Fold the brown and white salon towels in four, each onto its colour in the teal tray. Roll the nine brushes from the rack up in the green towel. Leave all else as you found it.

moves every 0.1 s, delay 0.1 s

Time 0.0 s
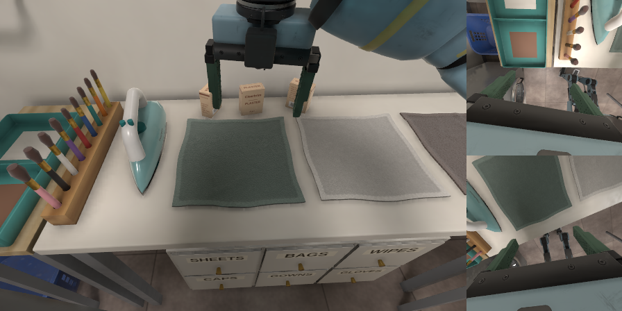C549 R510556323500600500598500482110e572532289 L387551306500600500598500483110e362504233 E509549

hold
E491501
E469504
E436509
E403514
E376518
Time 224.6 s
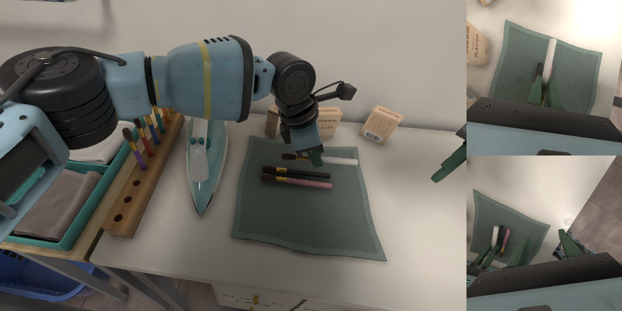C549 R582573294500600500548500412056e636530240 L548600332546588492486499401011e450544311 E509549

L499514500
L500513500
L500513500
L500513500
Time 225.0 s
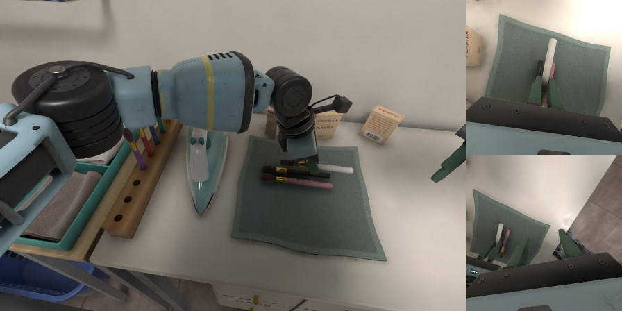C549 R582573294500600500548500413056e636530240 L548606332546589492484500401011e450548311 E509549

L500512500
L500510500e501502500
hold
L500501500
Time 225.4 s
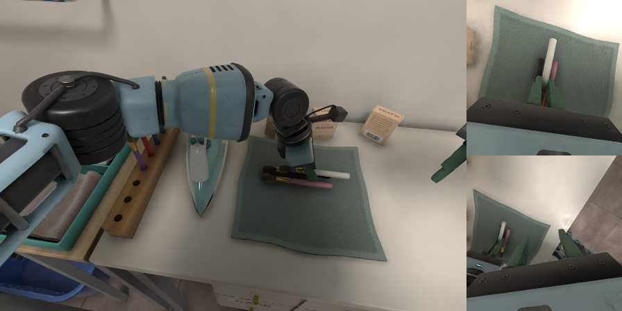C549 R582573294500600500548500413056e636530239 L548611332546589492484500401011e451550311 E509549

hold
hold
hold
hold
L500500500500500500514
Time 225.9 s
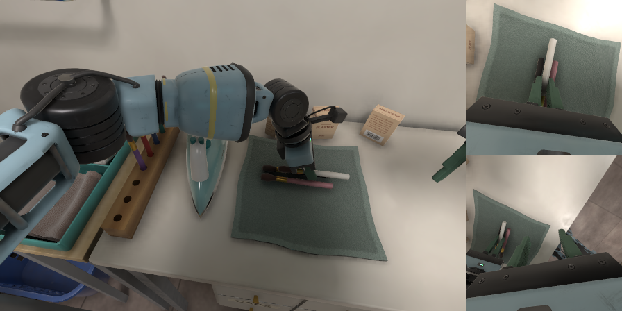C549 R582573294500600500548500412056e636530239 L548611332546589492484500401011e451550311 E509549

hold
hold
L500500500500500500496
L500499500
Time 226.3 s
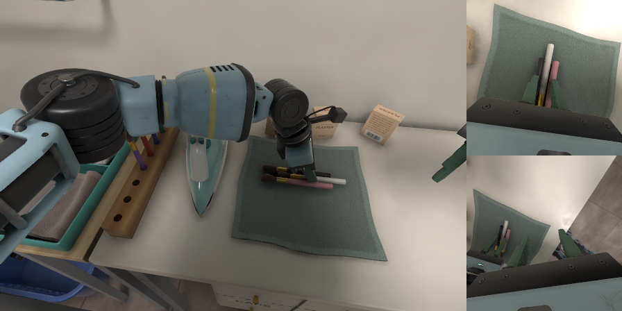C549 R582573294500600500548500412056e636530239 L548611332546589492484500401024e451550311 E509549

L500496500
L500491500500500500505
L500485500
L500480500500500500505
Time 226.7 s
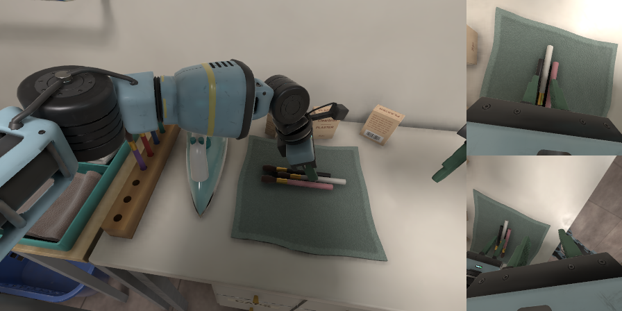C549 R582573294500600500548500412056e636530239 L548609332546589492484500401026e451549311 E509549

L500477500
L500480500
hold
L500498500
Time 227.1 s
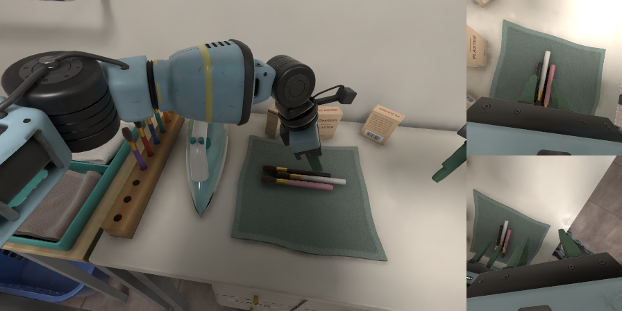C549 R582573294500600500548500412056e636530240 L548600332546589492484500401028e450545311 E509549

hold
hold
L496487504497494500500e496491500
L491475508493488500500e491484500
L488470510492486499500
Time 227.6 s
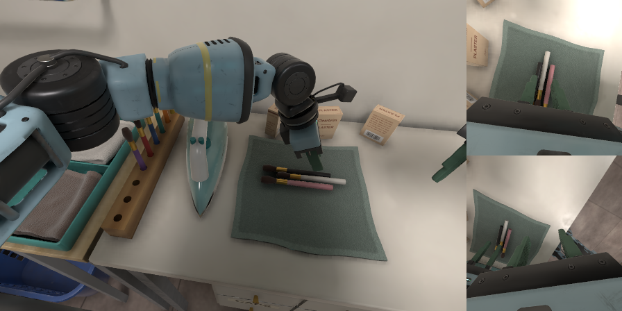C549 R582573294500600500548500412056e636530239 L547599332546588492487498401028e449543311 E509549

L488474508492486500504
L487475507492486500500
L487478505492486500500
L485482502491485499500
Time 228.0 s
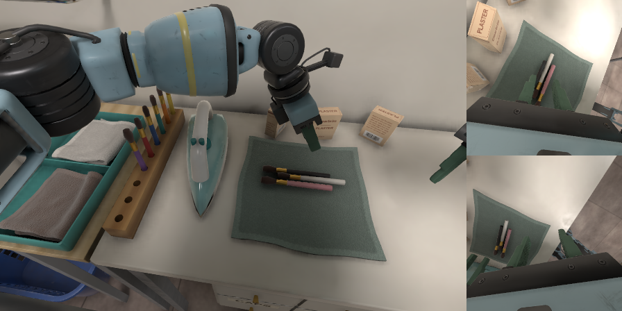C549 R582574294500600500548500412056e636530240 L542587336548587492508486401032e444538312 E509549

L485484499489485498500
L484485497489486498500e479491499
L484485494489486498503
L483486492489485498500
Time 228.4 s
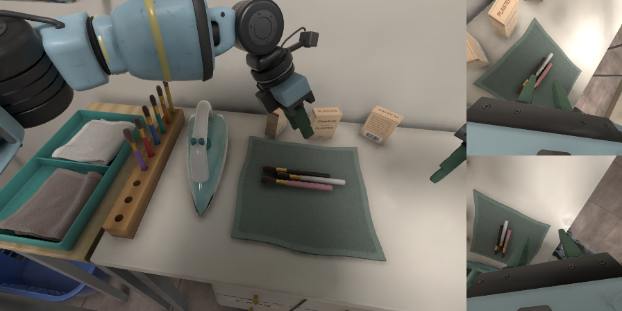C549 R582574294500600500548500412056e636530240 L536580336552585490529471409032e436535312 E509549

L482488490489485499495
L482486489489486498500
L482487488489486498500
L481488487489485498500
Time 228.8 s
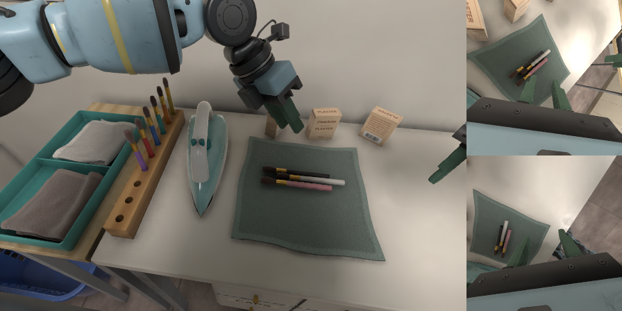C549 R582574294500600500548500412056e636530240 L528574333556582488548456424030e425532311 E509549

Re500501500 L480488486489485498500e472490492
L479489487489486498500
L479490487489486498500
L478490487489485498500
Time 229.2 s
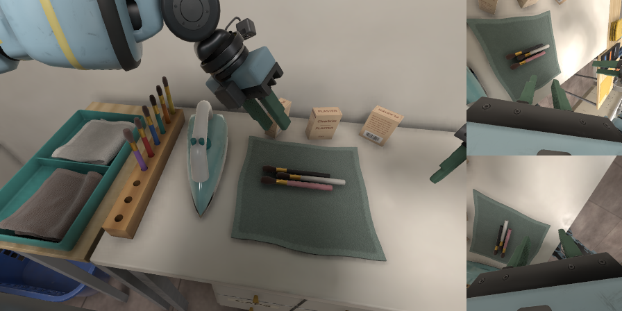C549 R582574294500600500548500413056e636530240 L519569327561578489561444444030e413528308 E509549

L477492488489485498500
L478493490489486498500
L478494491489486498500
L478495493489485498500e475496485
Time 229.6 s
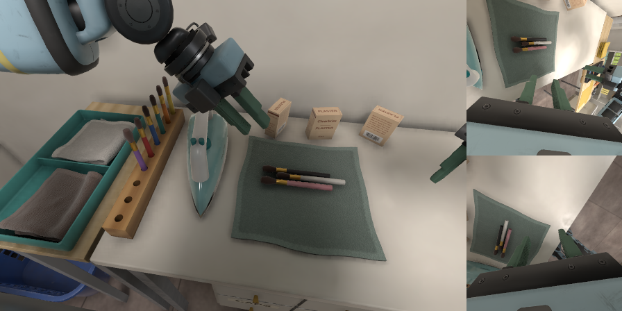C549 R582574294500600500548500412056e636530240 L509565322566575491569435469030e400527303 E509549

L477496496489485499500e476496484
L477496499489486498500e478500485
L477498500489486498500
L476498502488486498500
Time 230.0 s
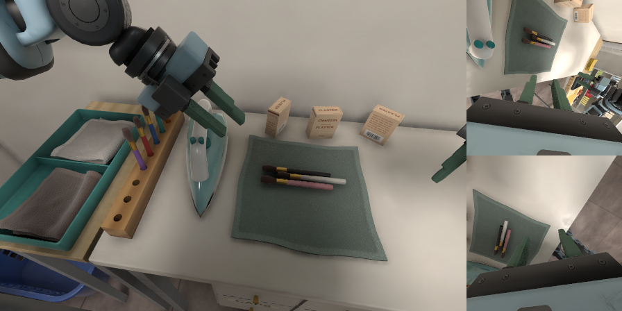C549 R582573294500600500548500412056e636529239 L499562320570571494571430496030e389525296 E509549

L475500504487487498500
L473500506487488497500
L471501506487488497500
L470501507486487497500
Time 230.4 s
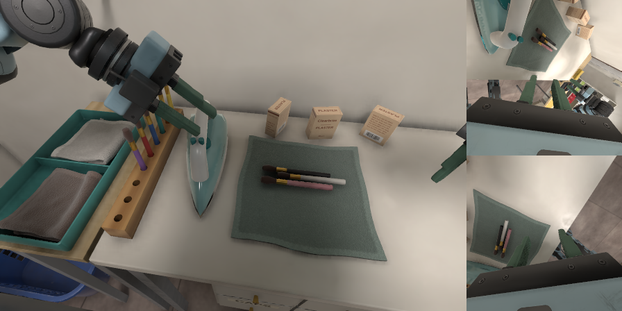C549 R582573294500600500548500412056e636529239 L488562321573568495567429524030e379529289 E509549

L469501507486487497500e480507480
L468502508487487497500e482506480
L468502509487487497500
L468502509487487497500
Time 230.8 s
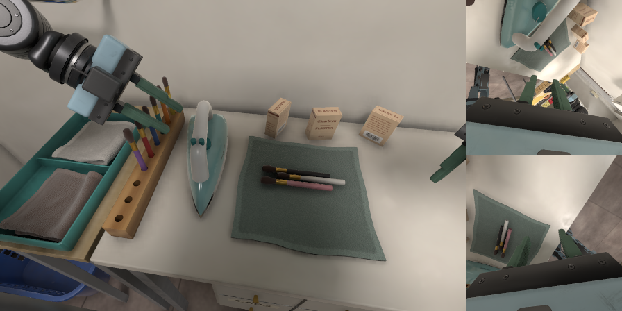C549 R582574294500600500548500412056e636530240 L475563325577563497556434550030e371533281 E509549

L468501508487488497500
L469502507487488497500
L470503507486487497500
L472503507486487497500
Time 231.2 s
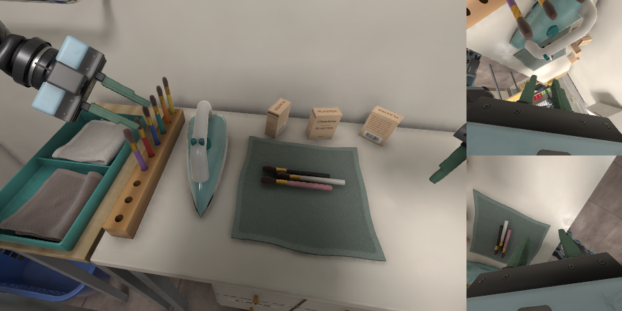C549 R582574294500600500548500412056e636530240 L461564329580559499542444572030e364537273 E509549

L473504506487487497500
L474506505487489497500
L474508505487491496500
L475512504487492496500
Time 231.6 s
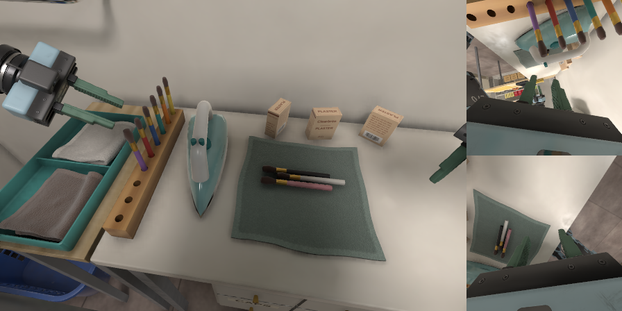C549 R582574294500600500548500412056e636530240 L449566331583556503524459588030e360540266 E509549

L476515504487492496500
L482518502487492496500
L488520502488492496500
L495523501490494497500
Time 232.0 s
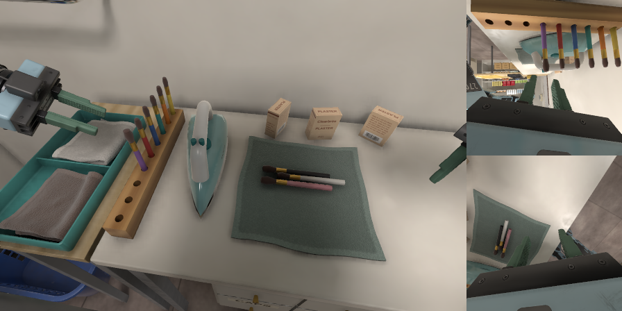C549 R582574294500600500548500412056e636530240 L439572333586551503511477597030e359543262 E509549

L501526501492495498500
L505530501492496498500
L507531501492496498500
L508528502493495498500e503502509
